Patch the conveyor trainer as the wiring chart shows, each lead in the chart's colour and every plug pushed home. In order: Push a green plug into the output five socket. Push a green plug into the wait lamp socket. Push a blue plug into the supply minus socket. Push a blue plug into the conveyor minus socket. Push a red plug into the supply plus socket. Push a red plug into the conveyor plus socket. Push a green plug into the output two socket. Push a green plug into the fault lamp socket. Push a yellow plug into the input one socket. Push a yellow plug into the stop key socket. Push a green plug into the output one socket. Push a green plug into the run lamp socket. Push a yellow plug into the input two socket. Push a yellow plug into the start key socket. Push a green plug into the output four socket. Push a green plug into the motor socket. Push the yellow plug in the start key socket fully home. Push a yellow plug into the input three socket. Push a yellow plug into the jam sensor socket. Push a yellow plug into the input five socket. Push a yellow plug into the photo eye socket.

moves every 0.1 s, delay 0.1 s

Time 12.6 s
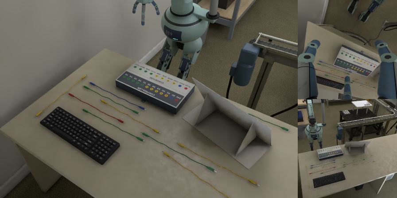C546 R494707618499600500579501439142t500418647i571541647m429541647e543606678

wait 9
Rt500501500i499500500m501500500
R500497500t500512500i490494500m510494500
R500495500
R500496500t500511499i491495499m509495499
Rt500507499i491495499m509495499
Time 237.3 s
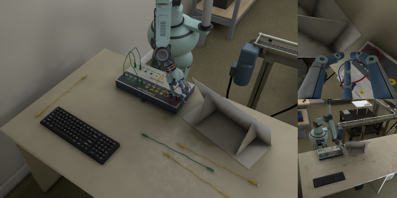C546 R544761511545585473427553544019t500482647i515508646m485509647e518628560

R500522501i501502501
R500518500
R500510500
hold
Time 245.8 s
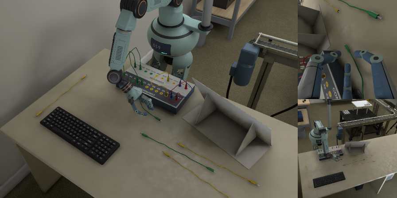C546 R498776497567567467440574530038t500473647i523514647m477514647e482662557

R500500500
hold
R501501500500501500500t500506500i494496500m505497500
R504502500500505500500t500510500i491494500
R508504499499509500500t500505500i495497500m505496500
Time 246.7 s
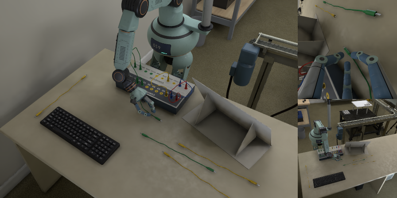C546 R503779495560567456446575539020t500483647i515509647m484509647e485660556

R508511495t500510495i487493493m514492493
R503511498500500500500t500497501i503502502m497502502
R500511500t500494503i507504504m493504504
R499511501
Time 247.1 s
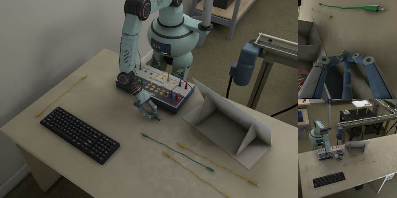C546 R506784493558567453448574541002t500489644i507504643m493503642e487665554

R500511500i505503503m492508506
R501512500i505504503m491510507
Ri506507504m488512509
Ri507509505m487516510
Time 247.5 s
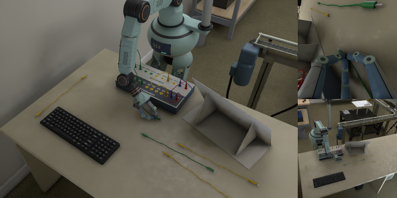C546 R505786494558566453448575541007t500484646i510501643m492496640e486666554

Ri508511505m485519510
Ri510512506m484522511
Ri511513506m482524511
Ri511515507m481526512
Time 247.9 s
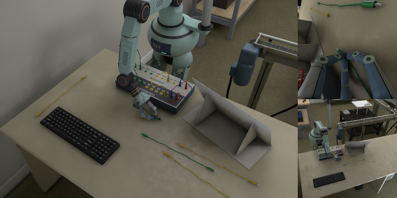C546 R505786494558566453448575541008t500484646i510500643m492495640e486666554

Ri512516507m480529512
Ri512517507m485528509
Ri513518507
Ri513519507m486524507
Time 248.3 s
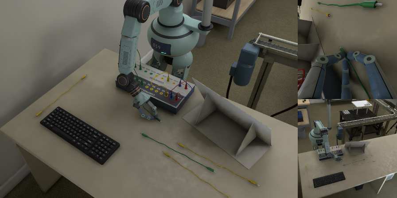C546 R505786494558566453448575541012t500484646i511502644m485502645e486666554

Ri514520507m486525507
R501506499i514521507m486526507
R498497502i515523507m486527507
R493487506i515523507m487527506
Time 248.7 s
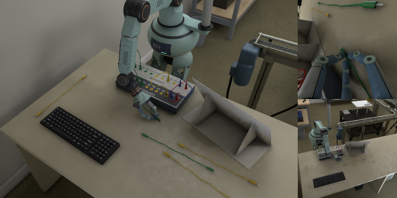C546 R505785494558566453448575541013t500484646i512504645m485504646e486666554

R488480509m489525504
R487480510i506511502m494517501
R487485510i496494498m501503499
R490492508i490485496m511486496
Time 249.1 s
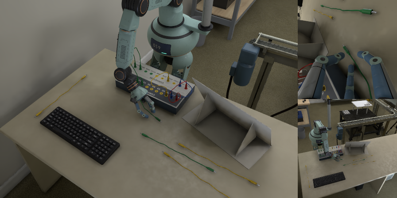C546 R501778497558567453448574541045t500484647i526526652m474530652e484658557

R495498504i489484495m511479495
Rm509483496
Ri496495498m504490497
R500500500m502496499
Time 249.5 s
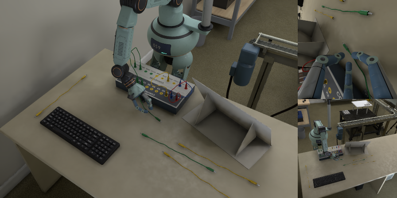C546 R499776499558567453448574541021t500484646i515510647m484512648e482656559

R501501499500501500500
R505503497500502500500
R510506494501504500500
R514510491501505500500
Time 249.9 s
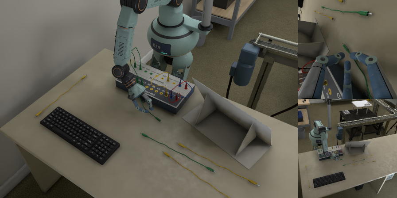C546 R499776498557567452448574542017t500484647i514508647m486509647e483656558

R515512490500504500500
R513511490
R509510492500501500500
R504510496
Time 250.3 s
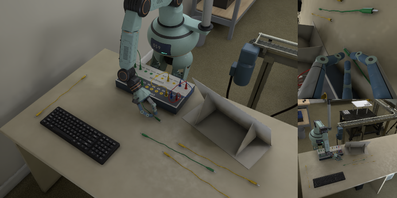C546 R505781494555567450451574545017t500484647i514508647m486508647e487660555

R501511499
R500511500
R500511501
R500512501
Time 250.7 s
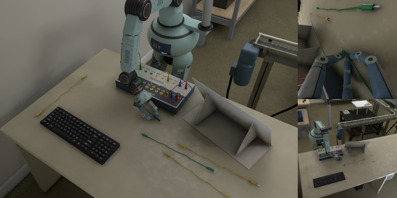C546 R506785493555567450451574545015t500484647i513506646m486506646e487663554

R501511500i501505502
R502509499i503507503m498506503
Ri502512504m498509503
Ri502514504m498511504
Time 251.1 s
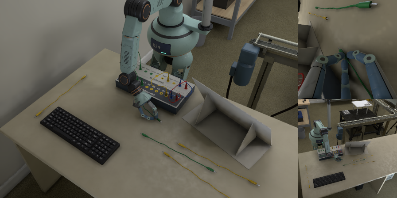C546 R505786494555567449451575545013t500484646i513499644m486499644e487665554

Ri503515505m497513504
Ri481498490m518498491
Ri480497488m521497488
Ri482497489m519497489
Rt500502500i489500494m513501494
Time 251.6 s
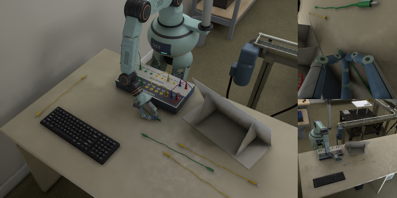C546 R506787493555567449451574545006t500483647i506497640m491497641e487666553

Rt500503499
Ri489500494m512502495
Rm511502495
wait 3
R502491503
R501475507501501502500
R500456510502503508500i488498493m512500494
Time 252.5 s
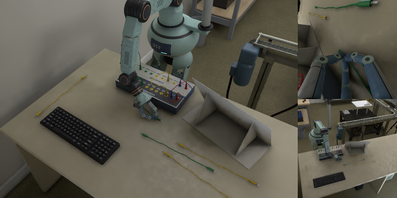C546 R506786494555567450451574546005t500484646i506498640m492498641e487664554

R500445514504504514500i486497491m514499492
R501440517504504520500i485497490m516498491
R502442520505504523500t500501500i484497489m517498490
R501445527507505525500i483497488m517498489
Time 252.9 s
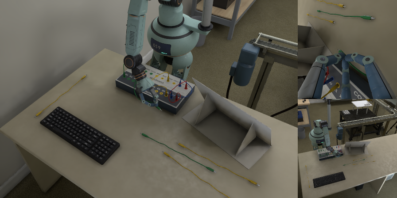C546 R506765499538577449441562551004t500484646i506499640m492499641e496637561

R500452536509506525500
R499465546512505525500
R498477551515505525500
R497489551517505522500
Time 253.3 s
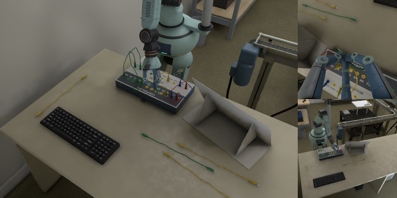C546 R504745515503591458428531562004t500484646i506499640m492499641e513611579

R498498549518504519500
R498503551521503518500
R497503551523502519500
R496505551524502518500
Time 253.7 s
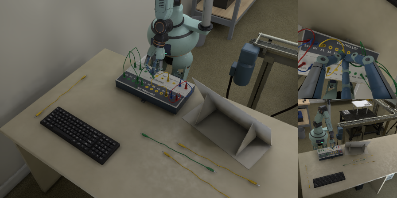C546 R502742540470594487429487569004t500484646i506499640m492499641e523605585

R495508549525503516500
R493514546527503515500
R492521541527503513500
R491527534524504511500
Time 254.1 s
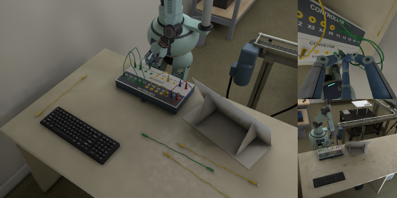C546 R500745559451586517437453562004t500484646i506499640m492499641e527610577

R491529526520504508500
R492525519513503504500
R494519513506502502500
R497510508
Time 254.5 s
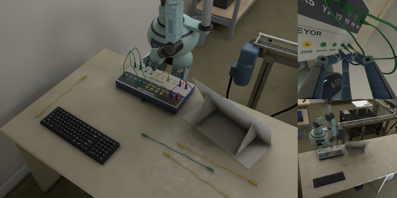C546 R496756571444571542447430547004t500484646i506499640m492499641e527627560

R499504503
hold
hold
hold
R500501500
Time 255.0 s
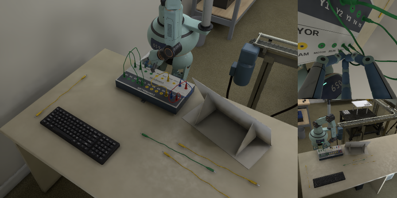C546 R495759573444570544448429547004t500484646i506499640m492499641e527630558

R501503500498500500500
R501505500497500501500
R501505500497500501500
R501505500497500501500
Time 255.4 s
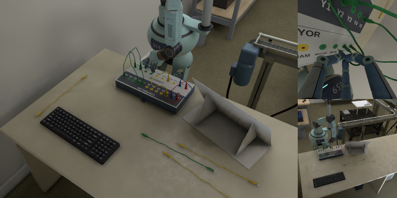C546 R495761573443571542449430549004t500484646i506499640m492499641e527631557

R501504500
R500504499
R500503499
R500503500
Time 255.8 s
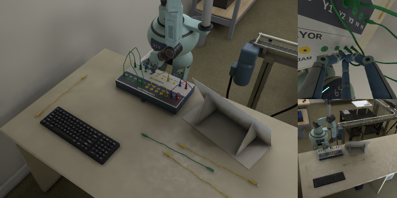C546 R495762573443571540449430550004t500484646i506499640m492499641e528632556

R500504500
R500500500
hold
hold
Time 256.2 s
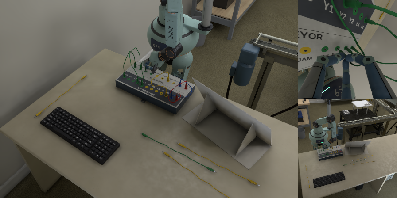C546 R495762573443571540449430550004t500485646i506500640m491500641e528632556

hold
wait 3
R499498501
R499497501499500500500
R500498500496500499500
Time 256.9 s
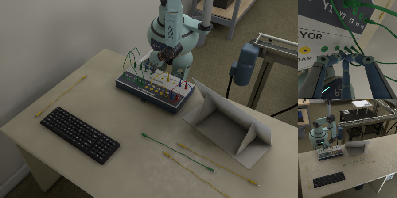C546 R495762573443571540449430550004t500485646i506500640m491500641e527632556

R500499500493500498500
R500501501495500499500
R500503501
R500504500
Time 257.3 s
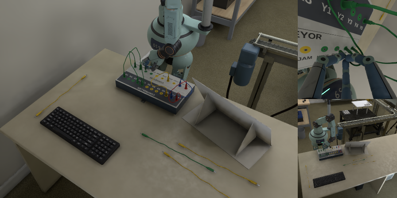C546 R495762573444575535448435555004t500485646i506500640m491500641e527629558

R500503499
R500503500
R500504500
R500504500
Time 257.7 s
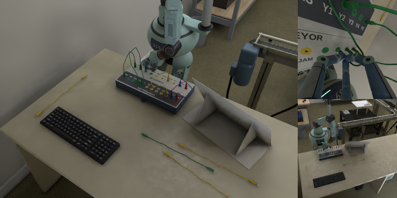C546 R495763573444575535448435555004t500485646i506500640m492500641e527630557

R501505499
R500499500
hold
hold
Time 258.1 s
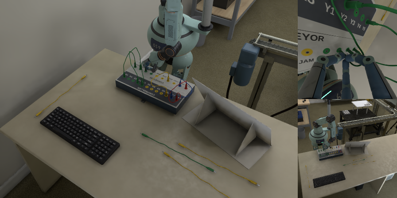C546 R495764573444575535448435555004t500484646i506499640m492499641e527631557

hold
hold
hold
R500500500
R500502500
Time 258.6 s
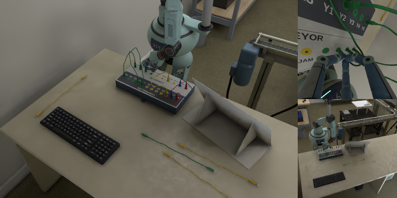C546 R495763573444575535448435555004t500484647i506499640m492499641e527631557

R500504500
R500505500
R501506499
R501506499
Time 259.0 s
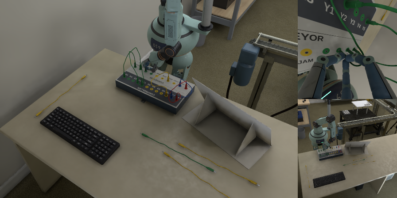C546 R495764573444575535448435555004t500485646i506500640m492500641e527632556

R500507500
R500508500499500499500
R500509499
R500509499
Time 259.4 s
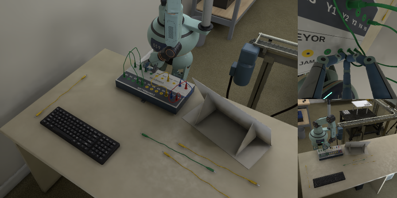C546 R496766573444575535448435555004t500485646i507503641m492503641e527633556

R500509499
hold
hold
hold
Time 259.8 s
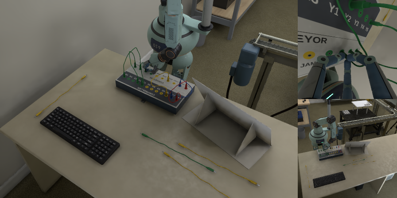C546 R496767573444575535448435555005t500485646i508502641m493504641e527634555

R499502499t500499501i507506506m492504507
R499500499i508508507m490505508
R499500500t500499500i509509507m489506508
R499499501i506506504
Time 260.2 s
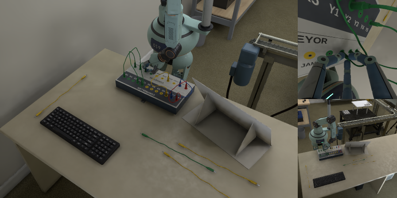C546 R496767573444575535448435555017t500484647i514509647m485508648e527634555

R500497500i501500500m500501500
R502495499i498498499m502499498
R504491497m503498498
R506488496
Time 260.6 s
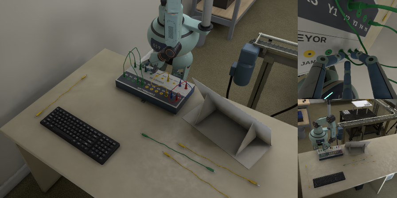C546 R496765572444575535447436556018t500484646i515509647m485509647e527633556

R510482494i499499499
R513477492
R509472495500500499500
R502467498499500497500
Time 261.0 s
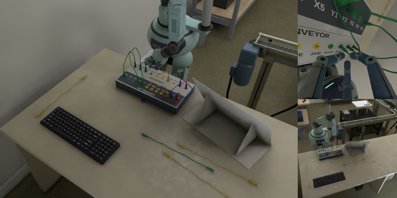C546 R501755569444576534447436556016t500484646i514508646m486508647e531623563

R498455499497500493500
R495447497496499490500
R488448492495499488500
R480453486495499488500
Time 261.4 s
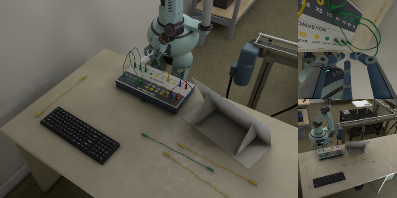C546 R499734568455585528438448559016t500484646i514508646m486508647e525603588

R476465482497500491500
R476475481498500494500
R480484484
R486489489
